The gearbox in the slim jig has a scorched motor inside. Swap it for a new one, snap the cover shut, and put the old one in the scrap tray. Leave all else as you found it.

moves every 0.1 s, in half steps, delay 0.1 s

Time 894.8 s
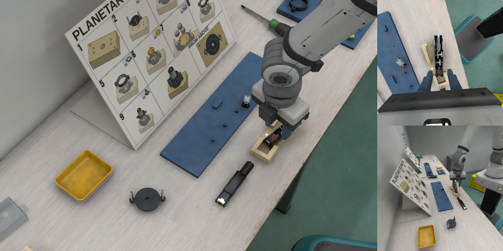C553 R554725415515598509566497425037e590588389

R512516510
R503506503502502499500
hold
hold
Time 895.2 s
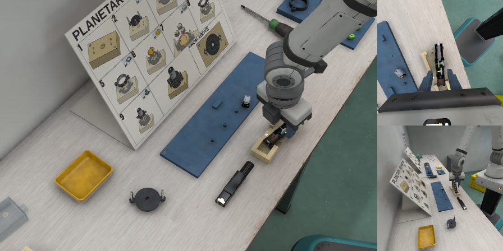C553 R557728418518598511563497422037e588589391

R501510502501502498497
R503520503501502498497
R504520501501502498497
R504512501500502500497
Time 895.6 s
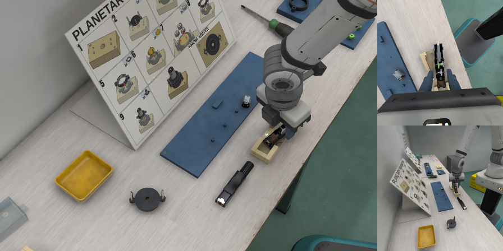C553 R557731419519598511562497422033e585591393

R502504501500500500496
hold
R500500500
R500500500500500500497
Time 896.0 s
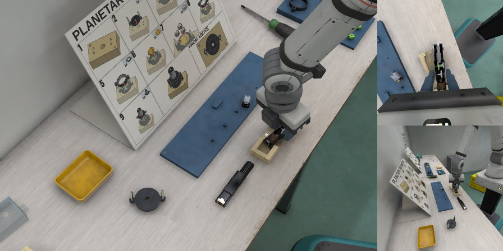C553 R558732419519598511562497421029e585592393

R500500500500500500497
R500500500500500500497
hold
R500500500500500500497
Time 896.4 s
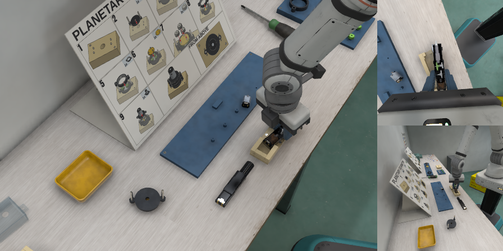C553 R558732419519598511562497421023e584592393

hold
R500500500500500500497
R500500500500500500497
R500500500500500500497
R500500500500500500497
R500500500500500500497
R500498500500500500497
R500494500500500500497
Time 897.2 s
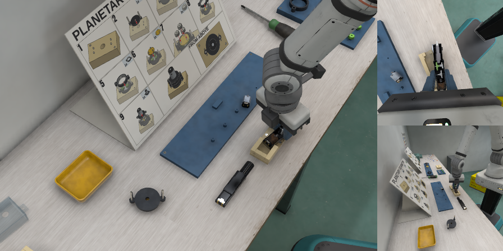C553 R558732419519598511562497421023e584592393

R499488498499500502497
R497488497496492505497
R493490496491484508497
R489492495490482512500
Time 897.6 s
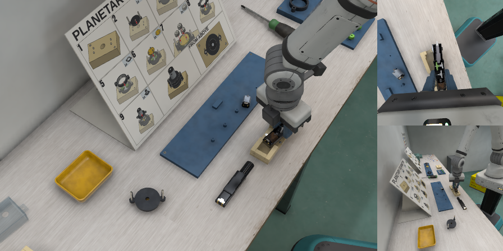C553 R557730418515598509566496425023e587590392

R485494494490482512500
R485500494490482512497
R485506496490480512497
R489508495490480512497
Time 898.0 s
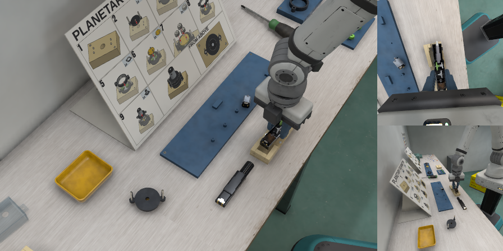C553 R553730417505600503577498436023e589589393

R493508496491482510497
R496504499496490507497
R500502500499498504497
R501500498500500500497
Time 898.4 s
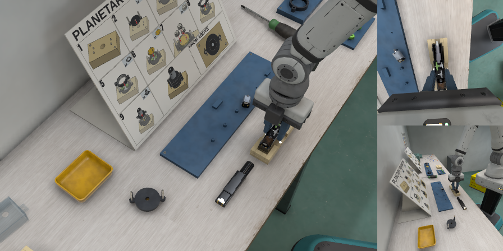C553 R552731416500600500582500442023e589589395

R500500500500500500497
R500500500500500500497
R500506500
R501512498
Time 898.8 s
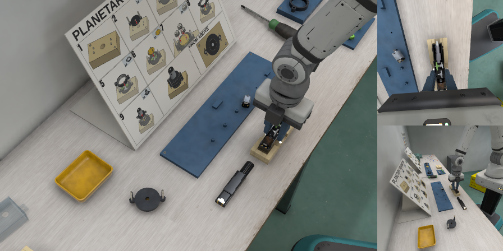C553 R552731416500600500582500442023e589589395

R501516498
R500514500
R500508500
R500504500500500500514
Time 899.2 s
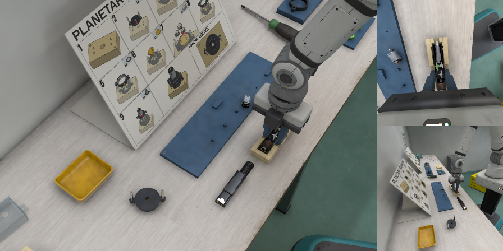C553 R552735416500600500582500442023e587591396

R502502501500500500507
hold
R500500500
hold
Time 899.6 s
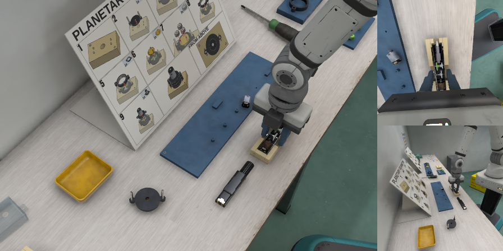C553 R552735416500600500582500442030e587591396

hold
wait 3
R500492500
R500482500
R496480493
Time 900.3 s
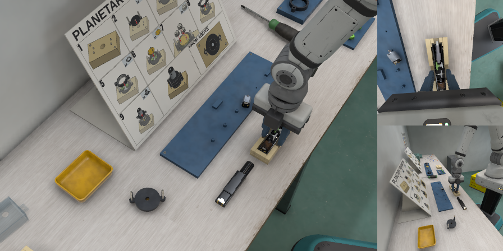C553 R552734416500600500582500442030e588590395

R488486484500500500503
R480492475
R480498469
R484502475498500499497
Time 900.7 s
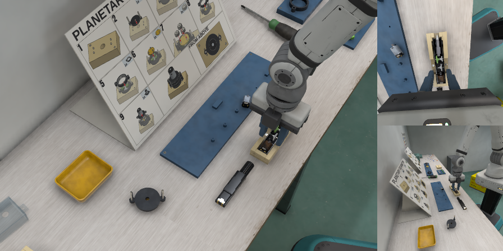C553 R549731412500600500582500442033e588590392

R490504485
R495502494500500500497
hold
hold
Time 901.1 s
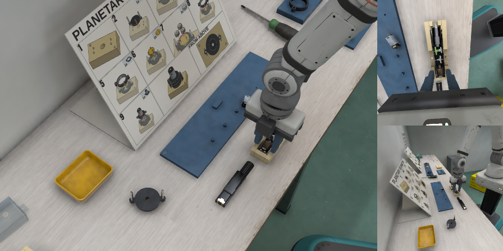C553 R547732409500600500582499442030e586590391

R500500500
hold
R500500500500500500503
hold
